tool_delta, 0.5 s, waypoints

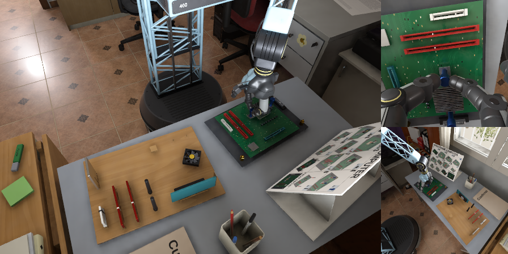R 228 731 647, 0 100 0, -37 0 93, 11, tips 0 -18 175, 30 95 176, 0 16 178, -30 94 176. Camera 1552, -1 79 61, 100 1 0

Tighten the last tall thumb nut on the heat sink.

R500499496501500498501t500499500i500500500m500501500r500500500
